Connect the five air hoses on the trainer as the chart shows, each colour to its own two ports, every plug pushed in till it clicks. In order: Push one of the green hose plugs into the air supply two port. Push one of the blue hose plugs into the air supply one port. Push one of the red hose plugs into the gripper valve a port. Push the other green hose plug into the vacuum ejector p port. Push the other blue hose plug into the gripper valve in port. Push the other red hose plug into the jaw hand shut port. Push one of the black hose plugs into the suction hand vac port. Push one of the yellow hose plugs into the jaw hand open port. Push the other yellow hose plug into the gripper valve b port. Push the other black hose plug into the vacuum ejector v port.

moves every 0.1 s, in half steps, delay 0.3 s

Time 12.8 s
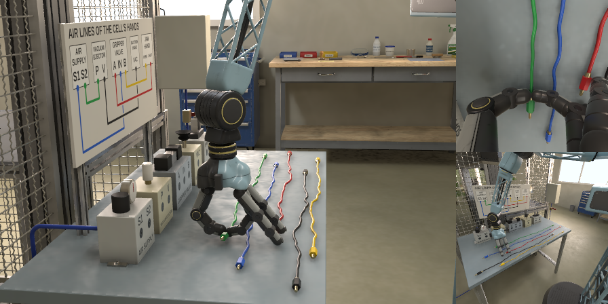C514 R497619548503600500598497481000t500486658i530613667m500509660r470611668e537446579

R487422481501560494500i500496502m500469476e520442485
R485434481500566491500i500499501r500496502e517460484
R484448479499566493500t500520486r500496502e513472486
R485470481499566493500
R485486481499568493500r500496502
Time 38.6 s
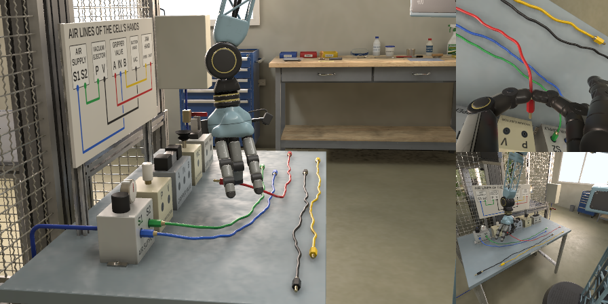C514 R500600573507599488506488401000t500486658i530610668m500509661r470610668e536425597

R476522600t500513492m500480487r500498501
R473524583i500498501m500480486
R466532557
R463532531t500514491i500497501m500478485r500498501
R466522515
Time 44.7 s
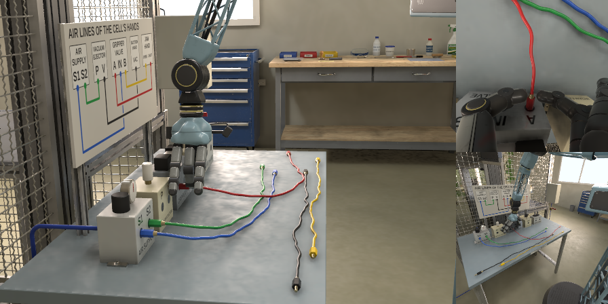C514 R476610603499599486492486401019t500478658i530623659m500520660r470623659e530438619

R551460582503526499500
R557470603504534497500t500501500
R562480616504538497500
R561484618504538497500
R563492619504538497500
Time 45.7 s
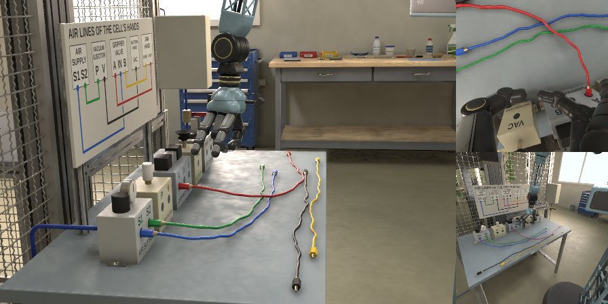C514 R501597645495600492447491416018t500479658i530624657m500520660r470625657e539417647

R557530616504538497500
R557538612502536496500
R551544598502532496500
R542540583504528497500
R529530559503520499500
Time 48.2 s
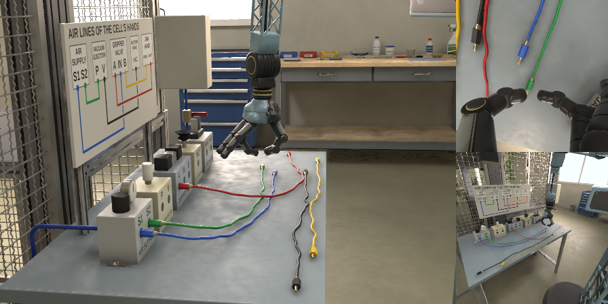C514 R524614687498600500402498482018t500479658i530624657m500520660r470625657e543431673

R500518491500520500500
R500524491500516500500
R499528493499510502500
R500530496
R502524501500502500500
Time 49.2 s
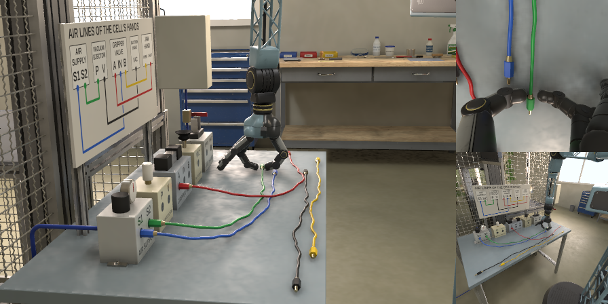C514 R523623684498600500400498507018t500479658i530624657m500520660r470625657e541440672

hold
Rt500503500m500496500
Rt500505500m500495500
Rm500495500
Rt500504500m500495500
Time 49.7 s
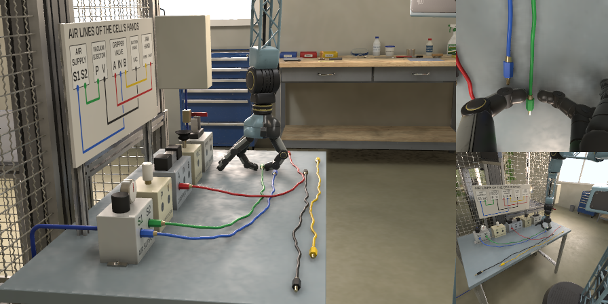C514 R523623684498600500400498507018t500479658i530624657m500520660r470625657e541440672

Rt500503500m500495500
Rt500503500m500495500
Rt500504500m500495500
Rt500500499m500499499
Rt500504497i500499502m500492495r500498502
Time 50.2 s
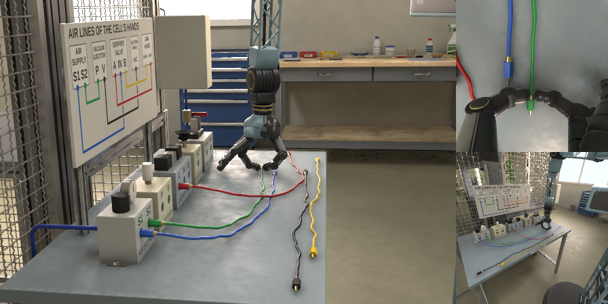C514 R523623684498600500400498507005t500484658i530624657m500512660r470625657e541440672

Rt500503498i500498502m500494497r500497503
R500490500i500496504
R500472500i500494505m500495498r500497502
R499448493500498500500t500504498i500494505m500494497r500498502
R501430479499494502500i500495504m500493496r500498502
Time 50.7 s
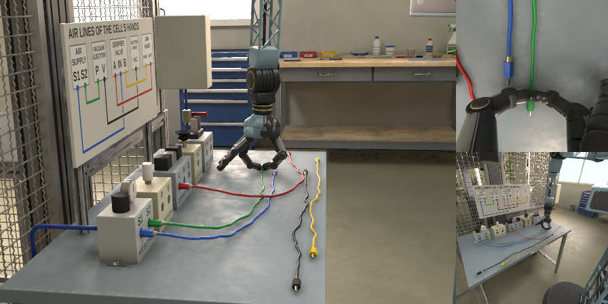C514 R523623684498600500400498507001t500485658i530623658m500509660r470623659e541439672

R501414456499490502500t500505498i500496503m500492496r500495504
R503404435499488502500t500505497i500497502r500498502
R502396419499484502500t500506497i500497502m500491495
R501394414499482502500m500490494
R501394414498482504500t500507497i500498501m500489494r500502498
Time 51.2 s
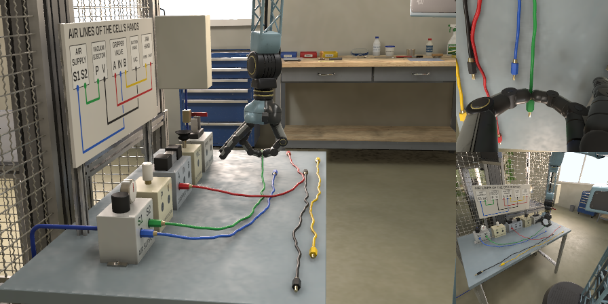C514 R523607678496600500400496502000t500486658i530616664m500509660r470617664e544421667

R501396411498480504500
R502402408498476504500t500508496i500498502m500488493r500500499
R503406402496472503500t500509495m500487492r500502499
R506414396496468505500i500498502m500486492e541422429
R506422390495462506500m500485491r500503498e542430436
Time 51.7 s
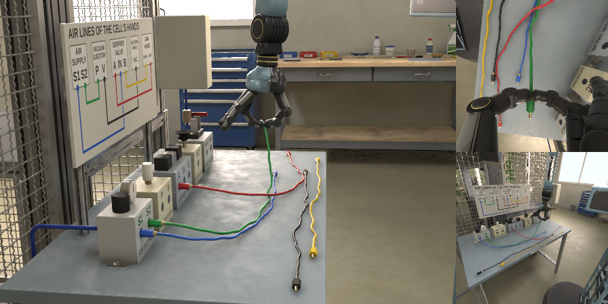C514 R524580656492600498401492486000t500486658i530613666m500509660r470615666e552395651

R507432384495458506500t500510494i500499500m500484490e540442453
R507442379493452505500e536452466
R509452376492448507500t500511493i500498501m500483489r500499501e528466478
R508464373489444508500i500497502m500482489r500499500e519478489
R503478370488440507500
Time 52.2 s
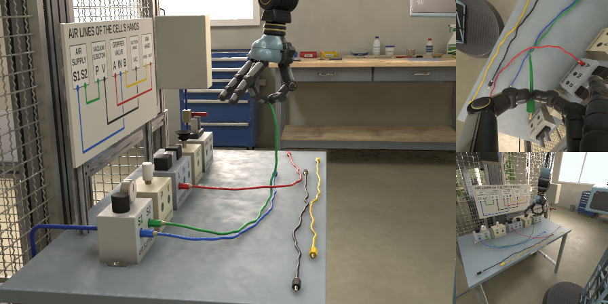C514 R525560629488599492411486456000t500486658i530610668m500509660r470616664e563378637

R492496370486440506500t500512493i500497502m500481488r500499500
R474520374487442505500t500513492m500480487r500494504
R458544384488446503500i500498501m500479486r500492505
R444564400488454501500
R434582417488464501500t500514491i500498501m500478485r500494503
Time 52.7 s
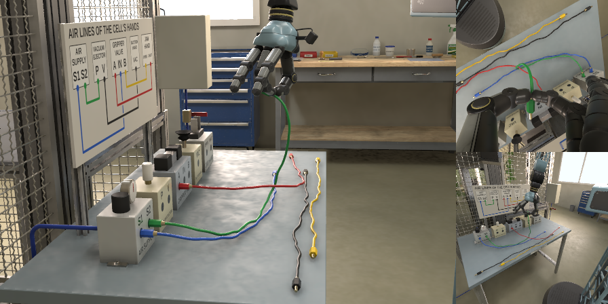C514 R526554596490597478445476420000t500486658i530607670m500509660r470614665e561378632

R427594434490472502500
R424600450493478501500t500515491i500498501m500477484r500497502
R422602458495482502500t500516490i500497502m500476483r500498502
R424600464495486502500
R429596468495488502500t500516489i500497501m500474481r500497501e454612480
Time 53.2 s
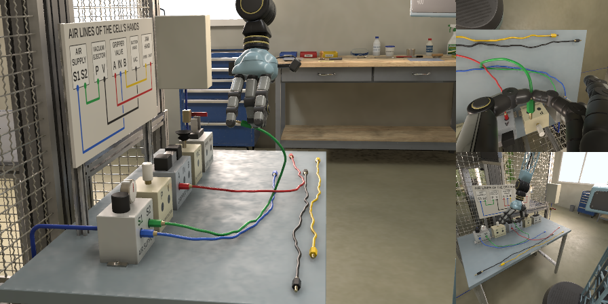C514 R511573573499595468476469408000t500487658i530605671m500509661r470604671e543403626

R433590474496488503500
R436584476496490503500t500517488i500498501m500473480r500498501
R440578482497492501500
R443566495497496501500t500518488i500498501m500472479r500498501
R447552503499498502500
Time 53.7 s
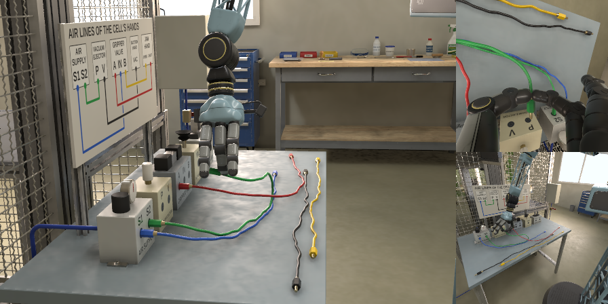C514 R493596564504594465489465407000t500487658i530601673m500509661r470601673e532431619

R456536508t500519487i500497501m500471478r500497501
R465522508i500498501m500470477r500498501
R478512505
R488504503t500520486i500498501m500469476r500498501
hold
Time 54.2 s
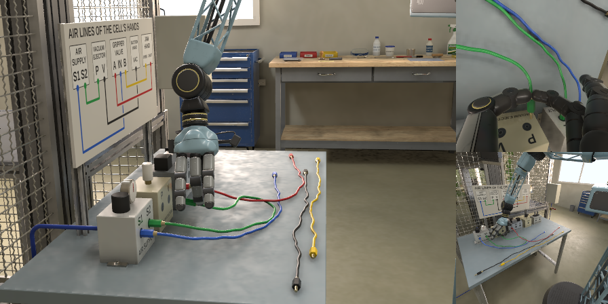C514 R480610563505593464493464407000t500487658i530598674m500509661r470598674e529447617

hold
hold
Ri500498501m500468475r500498501
hold
hold
R487508500
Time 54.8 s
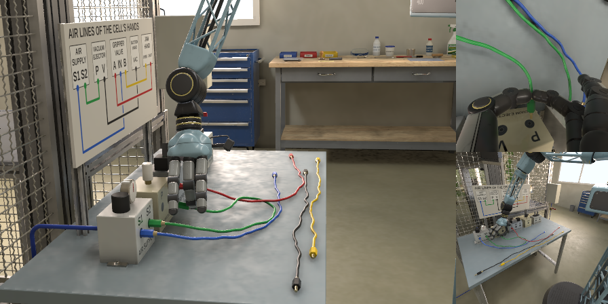C514 R478611563505593464493464407000t500487658i530595676m500509661r470595676e529448617

R474516503
R471516504
R477506502
R483500503
R489498504499502502500
R490496502500502504500
R493492501500502504500
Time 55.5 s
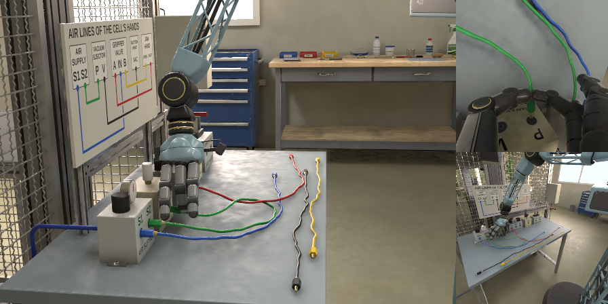C514 R473614563505593464493464407000t500487658i530595676m500509661r470595676e528453616

R491484500501502507500
R491482500502504510500
R491484500500504509500
R491486500t500521485m500468474
R490488502500502504500
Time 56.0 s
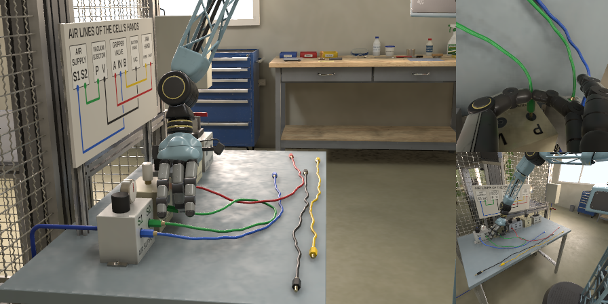C514 R472612563501593464493464407000t500487659i530595676m500509661r470595676e528450617

hold
hold
hold
hold
hold
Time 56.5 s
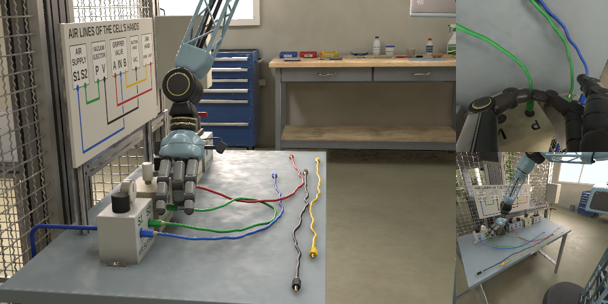C514 R472611563498593464492464407000t500487659i530595676m500509662r470595676e529449617

hold
R488494501
R482494500
R475492501
R474492503
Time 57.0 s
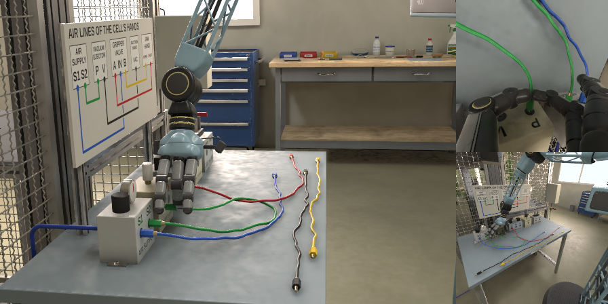C514 R471611563498593464492464407000t500487659i530595676m500509662r470595676e529449617

R472490507
R472490507
hold
R478492505
hold
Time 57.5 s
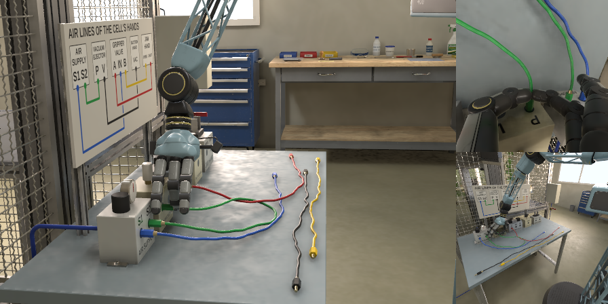C514 R469611563499593464492464407000t500487659i530595676m500509662r470595676e528450617

hold
hold
R489496504
R497498501
R502500501
R504498500
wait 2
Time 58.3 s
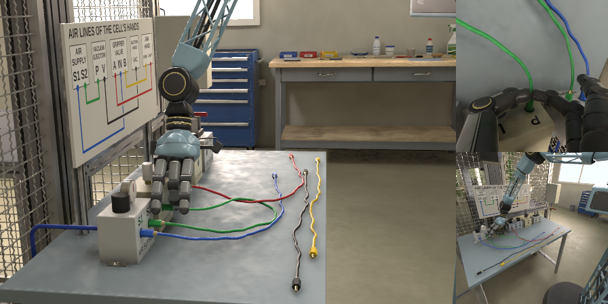C514 R469611563498593464492464407000t500487659i530595676m500509662r470595676e528450617

hold
R497498501t500520486i500503499m500470477r500503499
R493498501t500509492i500513493m500485487r500514493
Rt500496498i500521488m500504496r500517491
R496498500t500491500i500526483m500511498r500520487
R497496501t500490500m500512499r500516489
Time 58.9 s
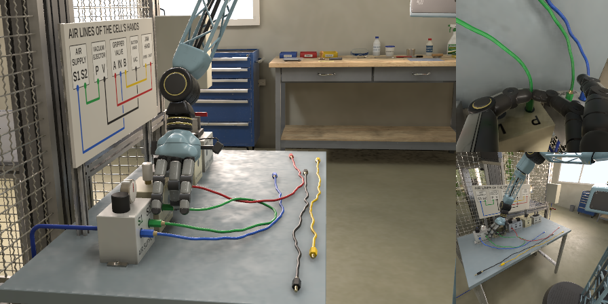C514 R469611563498593464492464407000t500487659i530596675m500509662r470596676e528450617

R504494502t500492500i500510492r500514489
R513482504t500497499m500503501r500508493
R523466513500502500500i500501499
R539454534503510499500t500501500e510432516
R552452558505524498500i500502498
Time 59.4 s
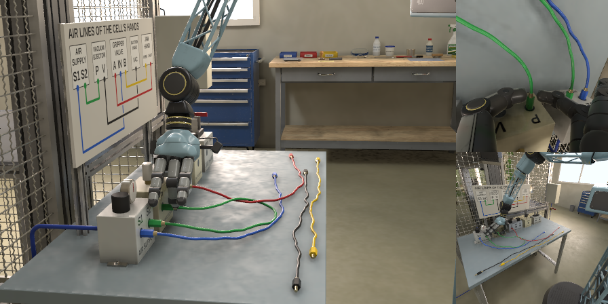C514 R469610564497593464492464407019t500478658i530624658m500520659r470622659e529448618

R566460583508538497500
R576468601511550496500
R581478612512554494500
R581484612512556493500
R581492612511558490500
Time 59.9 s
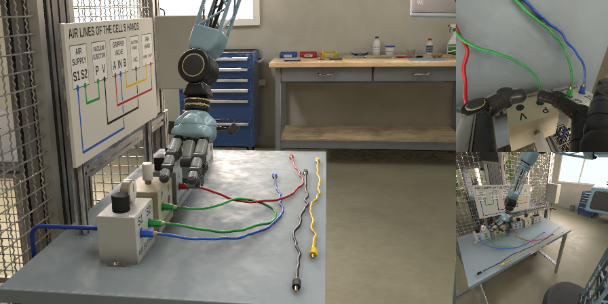C514 R481600577491595469473468409018t500478658i530623659m500520660r470624657e533428626

R581496612511558490500
R582500615511556490500
R581502612510556489500
R579510612508556488500
R577518613507556486500
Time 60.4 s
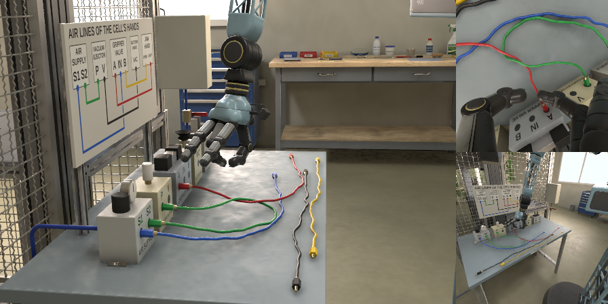C514 R502597606485598485430479432018t500478658i530623659m500520660r470624657e538417637

R577530613505556485500e506516561
R575538607504554487500e506530574
R568544599503548488500
R558544583503540490500
R540534559502528492500
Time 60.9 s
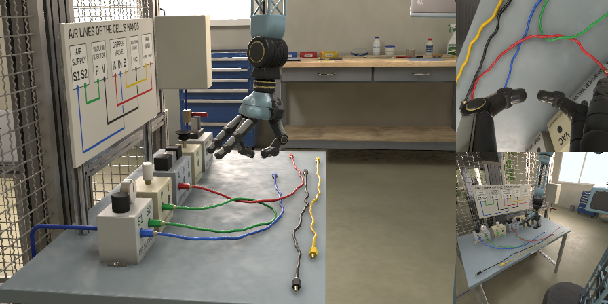C514 R522601635491600497404491474018t500478658i530623659m500520660r470624657e540418654

R527522535500518496500
R512508517501508498500
hold
hold
hold
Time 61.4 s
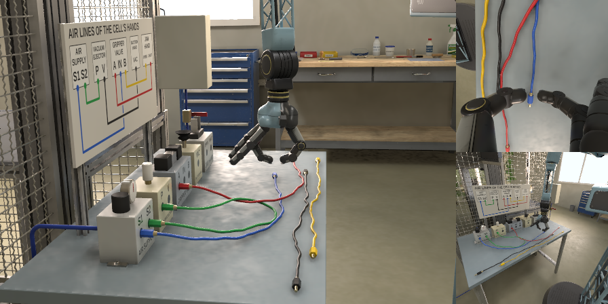C514 R533610652497600499400497501018t500478658i530623659m500520660r470624657e542425665

hold
R497510510500502500500
R494522517
R493536528500504500500
R492542531
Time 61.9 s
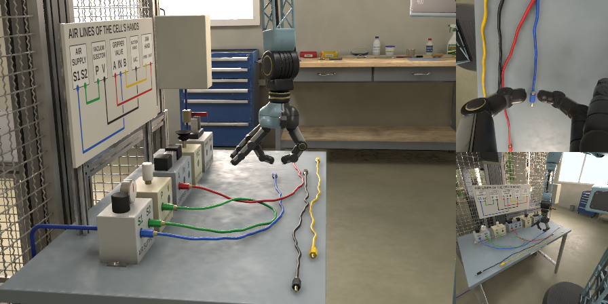C514 R533610652497600500400497501018t500478658i530623659m500520660r470624657e541426665

R495544524500502500500
R495538511
R497530501
R500520500
R500512500
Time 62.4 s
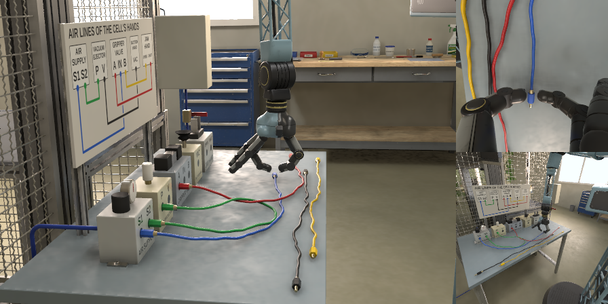C514 R532619658498600500400498503018t500478658i530623659m500520660r470624657e540435668

R500504500
hold
hold
hold
Rt500502500i500502498m500498500
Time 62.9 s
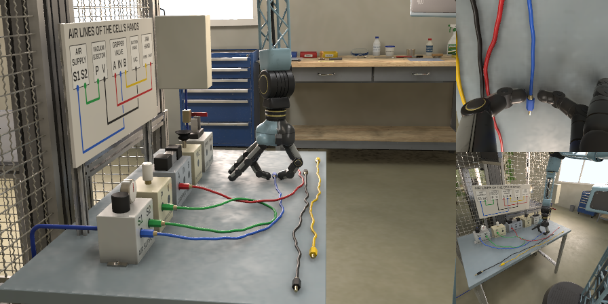C514 R531623658498600500400498503018t500478658i530623659m500520660r470624657e540438669

Rt500505500m500495500
Rm500495500
Rt500504500m500495500
Rt500504500m500495500
Rm500495500
Rt500504500m500495500
